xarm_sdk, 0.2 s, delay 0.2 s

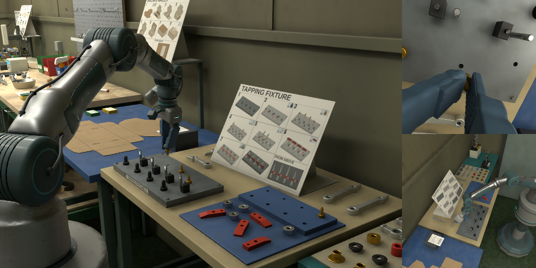R 647 428 83, 1 13 -99, 10 99 13, 6. Base. Camera -197 -820 560, 60 75 -28, 78 -63 -3
arm.set_servo_cartesian([646.5, 427.9, 83.1, 172.5, -0.2, 174.2])
arm.set_gripper_position(58)
base.move(0.0, 0.0, 0.0)

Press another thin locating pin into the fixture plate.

arm.set_servo_cartesian([645.1, 425.8, 47.0, 171.2, -0.3, 174.3])
arm.set_gripper_position(35)
